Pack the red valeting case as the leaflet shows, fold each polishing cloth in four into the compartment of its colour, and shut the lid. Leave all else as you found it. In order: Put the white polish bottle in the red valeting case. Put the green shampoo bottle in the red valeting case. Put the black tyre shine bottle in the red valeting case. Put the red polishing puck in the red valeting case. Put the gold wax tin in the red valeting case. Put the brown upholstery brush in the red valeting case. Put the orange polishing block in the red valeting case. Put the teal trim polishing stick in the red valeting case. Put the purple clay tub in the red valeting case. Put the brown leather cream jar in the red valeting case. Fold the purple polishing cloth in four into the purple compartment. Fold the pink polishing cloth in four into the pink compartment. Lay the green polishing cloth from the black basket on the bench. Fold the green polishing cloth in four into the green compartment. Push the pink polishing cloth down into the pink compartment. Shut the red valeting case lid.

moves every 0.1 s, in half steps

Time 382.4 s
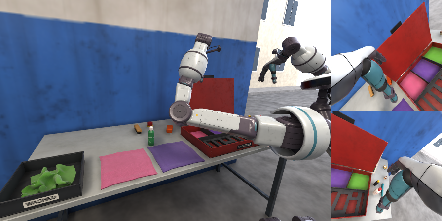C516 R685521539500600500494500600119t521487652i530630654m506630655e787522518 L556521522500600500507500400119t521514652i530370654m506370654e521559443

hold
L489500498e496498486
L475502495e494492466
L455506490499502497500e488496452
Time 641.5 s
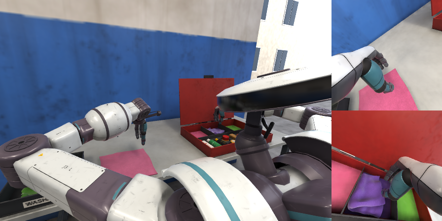C516 R610605552498600506475494597033t521531653i530584655m506584655e688560433 L466606466503600501535500406065t521485654i530399655m506400655e404566348

R504500505500470500500
R504500505500476500500
R504502505500484500500
R501500503500492500500
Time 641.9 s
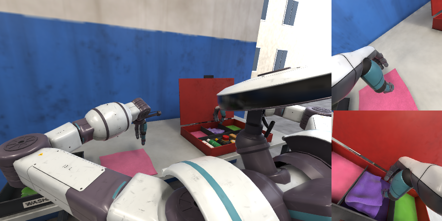C516 R611606553498600505460494592033t521531653i530584655m506584655e688560432 L466606466503600501535500406065t521485654i530399655m506400655e404565348

R500500500
hold
hold
R498508499498496499500t500498500i500502500m500502500
R494516499498494499500
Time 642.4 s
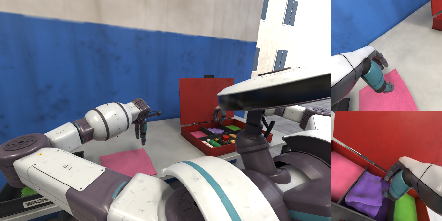C516 R611606553498600505460494591033t521531653i530584655m506584655e688560432 L466606466503600501535500406065t521485654i530399655m506400655e404565348

R492526498498492499500
R491530495498490499500
R491536495497488498500
R490540497497488498500
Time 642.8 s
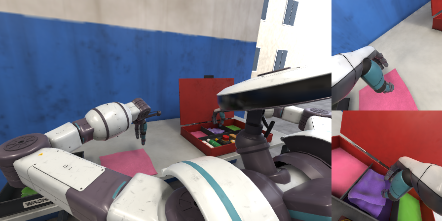C516 R610611552499600504454496588036t521530653i530586655m506586655e687562433 L466606466503600501535500406065t521485654i530399655m506400655e404565348

R492542498498490499500
R497538498497492501500
R500534500e500504500
R502526501500498500500
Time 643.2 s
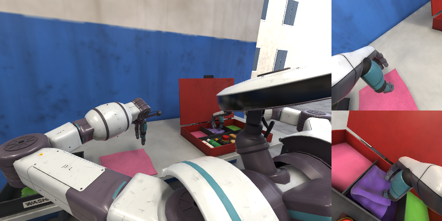C516 R608620551499600501447498585036t521530653i530586655m506586655e686564434 L466606466503600501535500406065t521485654i530399655m506400655e404566348

R500520500
R500510500
R501508498
hold
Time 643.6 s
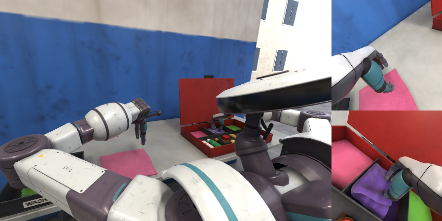C516 R608623551499600502447498585036t521530653i530586655m506586655e687565434 L466606466503600501535500406065t521485654i530399655m506400655e404566348

hold
hold
hold
R504500498500504500500t501499501
R507500495500508500500
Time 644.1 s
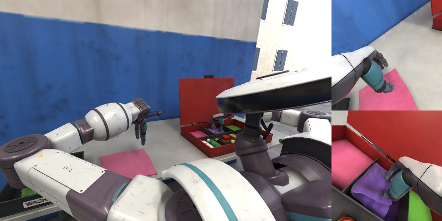C516 R609623551499600502449498586036t521530653i530586655m506586655e687565434 L466606466503600501535500406065t521485654i530399655m506400655e404566348

R512502491500512500500
R511502488500514500500
R511500488500514500500
R512500491500512500500t500497500
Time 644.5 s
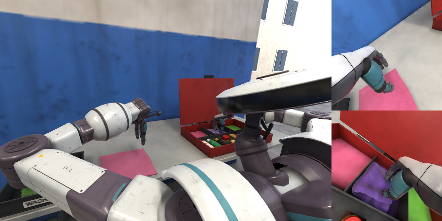C516 R611623549500600502457498590035t522531654i530587655m506587655e689564432 L466606466503600501535500406065t521485654i530399655m506400655e404566348

R510500494500510500500t499496500
R507502495500506500500
hold
R501502498500502500500t499496500
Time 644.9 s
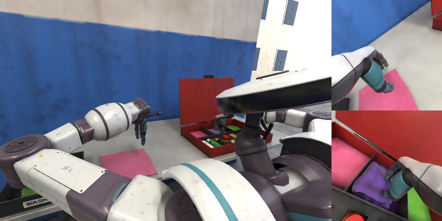C516 R612623548499600502461498592036t522530653i530587655m506587655e691565431 L466606466503600501535500406065t521485654i530399655m506400655e404566348

hold
hold
hold
R495500504500496500500
R491500508500492500500
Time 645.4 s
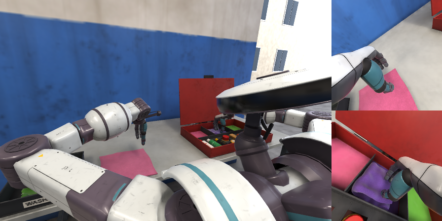C516 R612623549499600502460498591038t521528653i530586655m506586655e691565431 L466606466503600501535500406065t521485654i530399655m506400655e404566348

R485502514500488500500
R483502518500486500500
R486502517500488500500t500501500
R489498512500490500500
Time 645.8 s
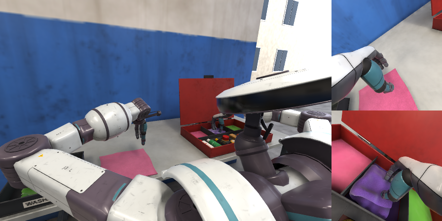C516 R609624552499600501452498588040t521526653i530586655m506586655e687565434 L466606466503600501535500406065t521485654i530399655m506400655e404566348

R495488504t500502500
R503476499t500503500
R512468491500500500500t500503500e509486492
R521468484498500499500
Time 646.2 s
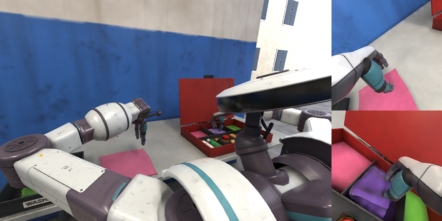C516 R610618551500600501450499587037t521529653i530586655m506586655e687564434 L466606466503600501535500406065t521485654i530399655m506400655e404566348

R527476481
R528490479
R523496483498500499500
R518498489
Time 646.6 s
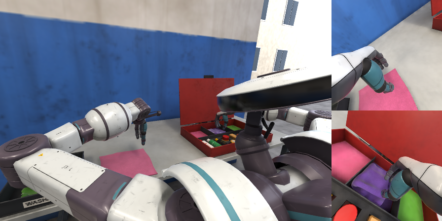C516 R615616547500600501450500587037t521529653i530586655m506586655e692563430 L466606466503600501535500406065t521485654i530399655m506400655e404566348

R508498493
R504500498
hold
hold
R499500502499506502500t500497500i500503500m500503500
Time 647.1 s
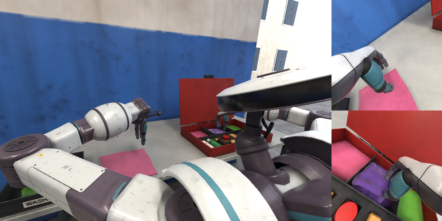C516 R616616546500600500450500587037t521529653i530586655m506586655e692563429 L466606466503600501535500406065t521485654i530399655m506400655e404566348

R496498502501512503500
R495494504501520503500t500498500
R494494506502526501500
R493494508502532501500
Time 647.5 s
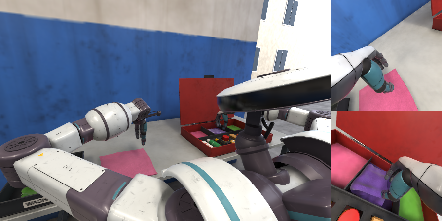C516 R615615547498600501462499593042t521527653i530589655m506589655e692563429 L466606466503600501535500406065t521485654i530399655m506400655e404566348

R492494509502534504500
R494494510502534504500e492488507 Le498500499
R493494508502536504500
R492492507502536504500
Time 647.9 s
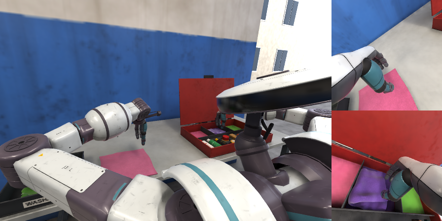C516 R614614549496600503487497599042t521527653i530589655m506589655e690561431 L466606466503600501535500406065t521485654i530399655m506400655e404566348

R492494509502534501500
R492498509502534501500
R491500511501536503500
R492500509501536503500
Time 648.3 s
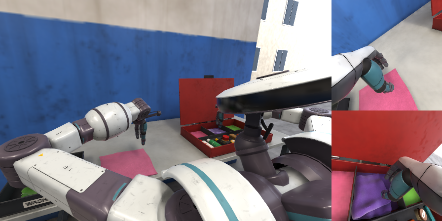C516 R612613552494600505514496599042t521527653i530589655m506589655e687561434 L466606466503600501535500406065t521485654i530399655m506400655e404566348

R492500509502536501500e476490518
R494502510503536502500
R491502511503534502500
R494504510501534503500
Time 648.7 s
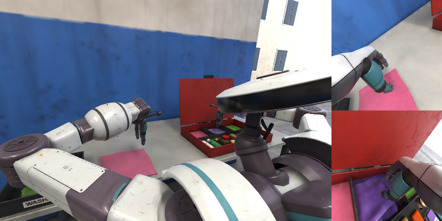C516 R611613554494599508539495592042t521527653i530589655m506589655e682560438 L466606466503600501535500406065t521485654i530399655m506400655e404566348

R491504511501536503500
R493506512502536501500
R491506511502536501500e460492525
R494508510501536503500
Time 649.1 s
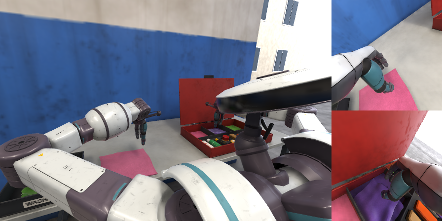C516 R609614556494599511562495578042t521527653i530589655m506589655e674559443 L466606466503600501535500406065t521485654i530399655m506400655e404566348

R494508510501534503500
R494510510502532501500
R494508510502530501500
R492508509502526501500
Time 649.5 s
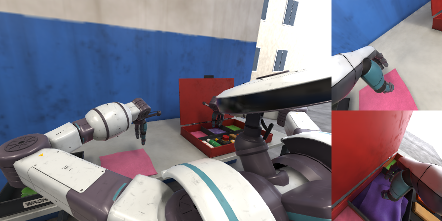C516 R608616559494599514579496561042t521527653i530589655m506589655e666559447 L466606466503600501535500406065t521485654i530399655m506400655e404566348

R496506507502522501500
R497504505502516501500
R498504503500512500500e482494508
hold
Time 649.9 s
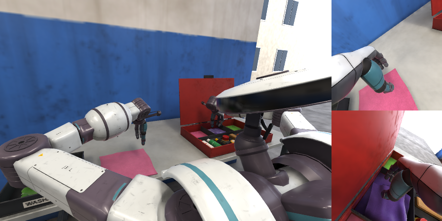C516 R607617560495599515586497550042t521527653i530589655m506589655e662560450 L466606466503600501535500406065t521485654i530399655m506400655e404566348

R499500502500502500500
hold
hold
hold
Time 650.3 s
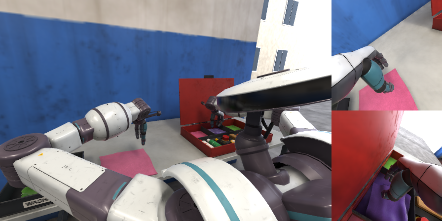C516 R607617560495599515587497550042t521527653i530589655m506589655e661559450 L466606466503600501535500406065t521485654i530399655m506400655e404565348

R495502501t500503500i500497500m500497500
R491506504498500499500t501505500i500498500m500498500
R484512507497500498500t500502500i500499500
R482518508497500498500t500502500i500499500m500499500
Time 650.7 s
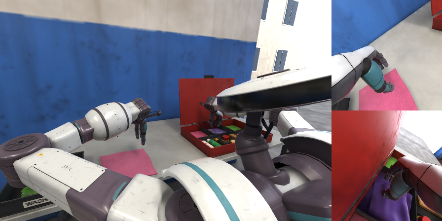C516 R605619561496599513587497550037t521530653i530587655m506587655e659560451 L466606466503600501535500406065t521485654i530399655m506400655e404565348

R485524505497500498500t500499500
R494526503
R499522502498500499500
R500516500
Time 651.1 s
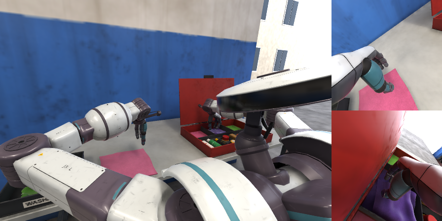C516 R604624562497599512587497550036t521530653i530586655m506587655e656562453 L466606466503600501535500406065t521485654i530399655m506400655e404565348

hold
hold
hold
R500502500
R499508502
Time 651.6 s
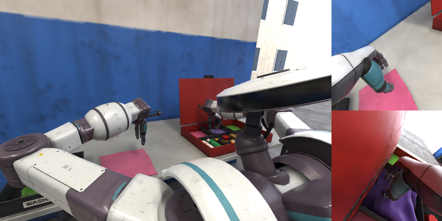C516 R604625562497599512587497550036t521530653i530586655m506587655e655562453 L466606466503600501535500406065t521485654i530399655m506400655e404565348

R499510502
R499510502
R500508500
R500506500
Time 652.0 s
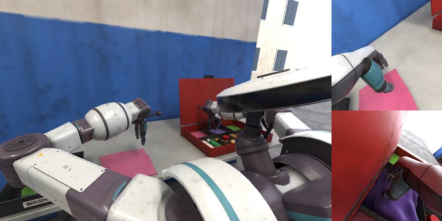C516 R604626562497599512587497550036t521530653i530586655m506586655e655563453 L466606466503600501535500406065t521485654i530399655m506400655e404565348

hold
hold
Rm499500500
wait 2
Rt500503500i500497500m500496500
Rt500505500i500495500m500495500
R500506500
Rt500505500i500495500m500494500
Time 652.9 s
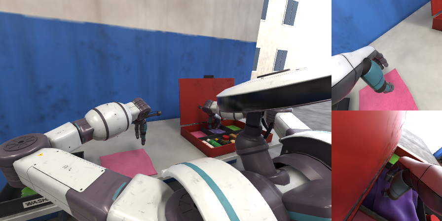C516 R604626562497599512587497550030t522533653i530582655m505584655e655563453 L466606466503600501535500406065t521485654i530399655m506400655e404565348

R500506500t500505500i500495500m500494500
Ri500495500m500499499
R499508502t500505500i500495500
Rt499506500i500495500
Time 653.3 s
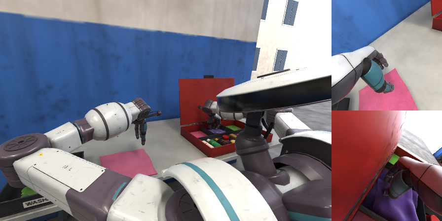C516 R604626562497599512587497550024t522536654i530577655m505583654e655563453 L466606466503600501535500406065t521485654i530399655m506400655e404565348

R500506500t500506500i500495500
Rt500507499i500495500m501500500
Rt500508499i500495500
Rt500503499i500494500
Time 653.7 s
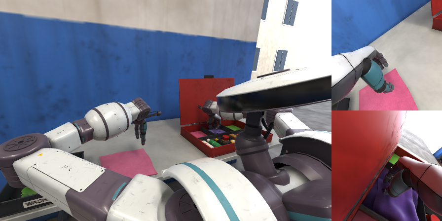C516 R604626562497599512587497550017t522540654i530571655m506584654e655563453 L466606466503600501535500406065t521485654i530399655m506400655e404565348

Ri500494500
Ri500494500m500501501
Ri500494500
R499506502t500502499i500498499m499500500
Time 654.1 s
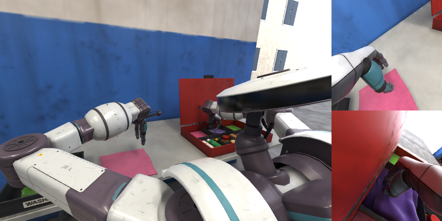C516 R604626562497599512587497550012t522541653i530565655m506583654e655563453 L466606466503600501535500406065t521485654i530399655m506400655e404565348

Rt500508498i500495498m500498500
Rt501514496i500493496m500496499
Rt501515496i500495497m500495499
R500506500
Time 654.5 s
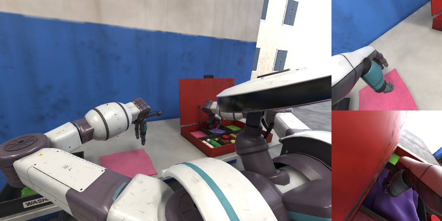C516 R604626562497599512587497550005t522544652i530558653m506582654e655563453 L466606466503600501535500406065t521485654i530399655m506400655e404565348

R500506500m500496499
Rt501513496i499496498m500496499
R500504500
Rm500496499
Rt502514496i500495498
hold
R500502500
hold
Rm500497500
hold
hold
Rt502514496i499494497
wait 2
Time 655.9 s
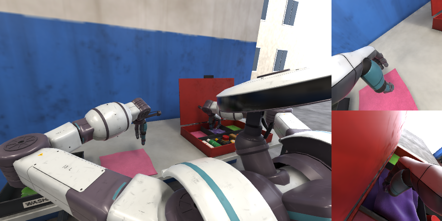C516 R604626562497599512587497550002t521546653i529558653m505578654e655563453 L466606466503600501535500406065t521485654i530399655m506400655e404565348

R500500500i500493497m501497499
R498498499
R499496497
R501492498t502514496
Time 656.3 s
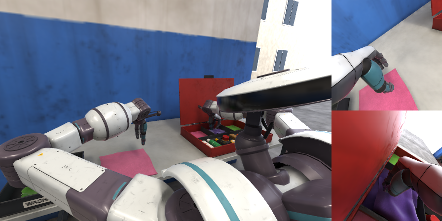C516 R604626562497599512587497550001t521546653i529558653m506576653e655563453 L466606466503600501535500406065t521485654i530399655m506400655e404565348

R501488498
R502482497
R502476497t502514496
R501472498
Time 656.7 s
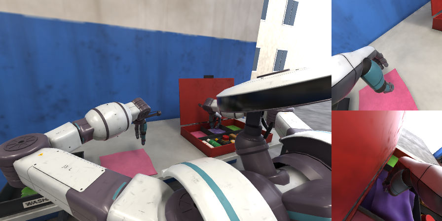C516 R604621561497599512587497550000t520546653i529558653m506575653e656562453 L466606466503600501535500406065t521485654i530399655m506400655e404565348

R501474498m500499500
R500502500t501501500i500502501m499502502
Rt501505500i500503501m499499502
Ri500506501m500498501
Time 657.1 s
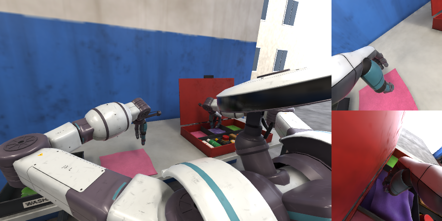C516 R604621561497599512587497550001t520546654i530561654m506576655e656562452 L466606466503600501535500406065t521485654i530399655m506400655e404565348

Rt501506500m500495500
Rm500495500
Rt501501499i500500498m500494500
R499494497498496499500t501498499i500508500m500499500
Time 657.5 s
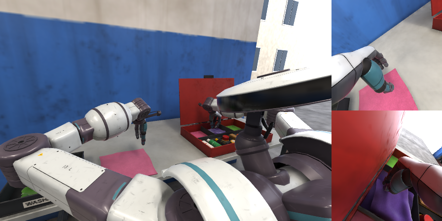C516 R604621561497599512587497550000t520548654i529563655m506569655e656562452 L466606466503600501535500406065t521485654i530399655m506400655e404565348

R500486496494492499500t501494499i500508499m500504500
R499482495488488497500t501490500i500514501m500509500
R496484495485486498500t500489500i500514501m500511500
R492490498486486497500t500488500i500514500m500511500
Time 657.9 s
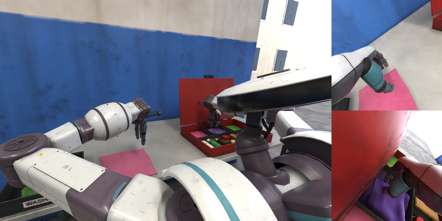C516 R603617560498600503582500558020t521538653i529578655m506579654e656560453 L466606466503600501535500406065t521485654i530399655m506400655e404565348

R492494498488488497500t500488500i500512500m500511500
R494498499492492498500t500488500i500511500m500511500
Rt500489500i500511500m500511500
hold
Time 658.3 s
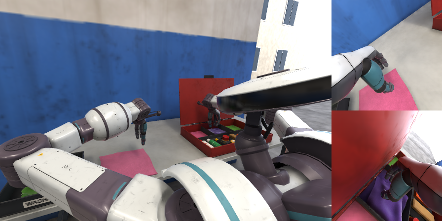C516 R602617559499600498579502562048t521524653i530592655m506592654e654560453 L466606466503600501535500406065t521485654i530399655m506400655e404565348

hold
hold
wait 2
R493508496
R487518495
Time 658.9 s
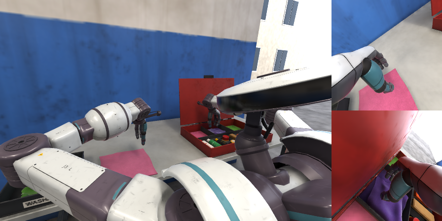C516 R602617559499600498579502561052t521522653i530595655m506595654e654560453 L466606466503600501535500406065t521485654i530399655m506400655e404565348

R489526496e497504501
R494528499
R498524499
R500516500
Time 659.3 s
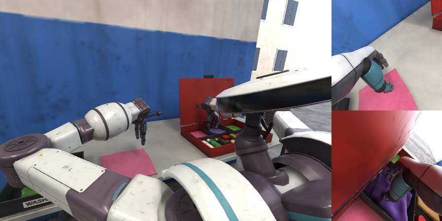C516 R600623558499600498579502561052t521522653i530595655m506595654e653561454 L466606466503600501535500406065t521485654i530399655m506400655e404566348

R500508500
hold
hold
R500504500t501499500
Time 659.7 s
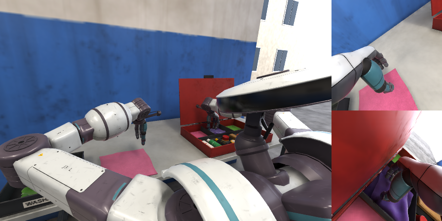C516 R600624558499600498579502561053t521522653i530595655m506595654e653562454 L466606466503600501535500406065t521485654i530399655m506400655e404566348

R500508500
R500510500
R500508500
hold
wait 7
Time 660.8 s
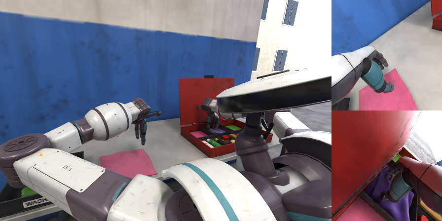C516 R600625558499600498579502561053t521521653i530595655m506595654e653562454 L466606466503600501535500406065t521485654i530399655m506400655e404566348

Rt501503500i500497500m500497500
Rt500505500i500495500m500495500
hold
Ri500495500m500495500
Rt500505500i500495500m500495500
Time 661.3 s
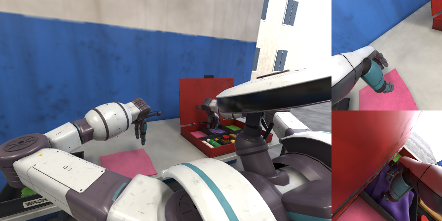C516 R600625558499600498579502562046t521523653i529590654m506590654e653562454 L466606466503600501535500406065t521485654i530399655m506400655e404566348

Ri500495500m500495500
R502504501t501505500i500495500m500495500
Rt501505500i500495500m500495500
Rt500506500i500495500m500495500
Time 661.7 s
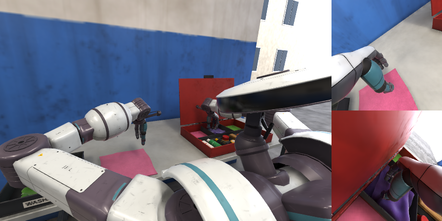C516 R600625558499600498579502562039t521525653i529584655m506586655e653562454 L466606466503600501535500406065t521485654i530399655m506400655e404566348

Rt500506500i500495500m500494500
Rt500507500i500495500m500494500
Rt500507499i500495500m500494499
Rt500508499i500495500m500494499
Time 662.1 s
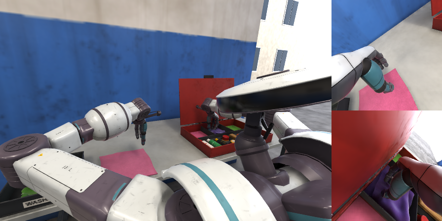C516 R600625558499600498579502562028t521529654i529577655m506579655e653562454 L466606466503600501535500406065t521485654i530399655m506400655e404566348

R502506501t500503499i500495500m500494499
Ri500495500m500495500
R502504501500500500500i500495500m500495500
Ri500495500m500495500
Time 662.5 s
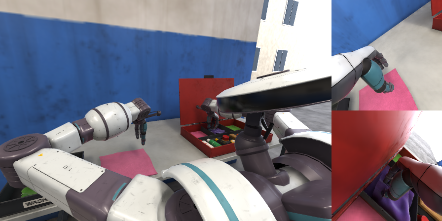C516 R600625558499600498579503562021t521531653i529572655m506574655e653563454 L466606466503600501535500406065t521485654i530399655m506400655e404566348

Ri500494500m500494500
Ri500494500m500494500
Ri500494500m500493499
Ri500493499m500493499
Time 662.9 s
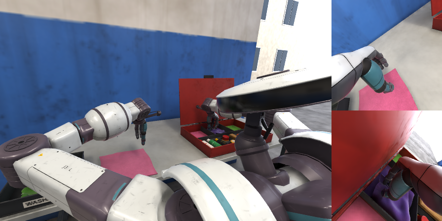C516 R600625558498600498579503562017t521531653i529566655m506569656e653563454 L466606466503600501535500406065t521485654i530399655m506400655e404566348

Rm500493499
Rm500493499
Rt501513498i500493498m501496498
Rt502523495i499488495m501494496
